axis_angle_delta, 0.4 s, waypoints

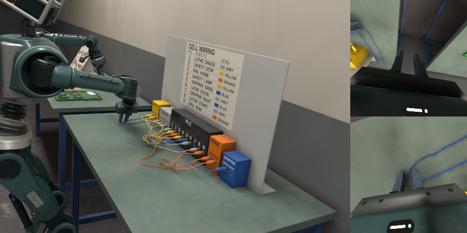R 486 134 20, 1 49 -87, 100 0 1, 20. L 433 379 195, 32 -1 -95, 1 100 0, 28. Base. Camera -95 -1411 572, 48 83 -29, 88 -47 11

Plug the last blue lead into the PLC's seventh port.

right position: 0.0 0.0 -0.6; rotation: 0.03 -0.43 -0.90 0.1
left position: 0.0 0.0 0.0
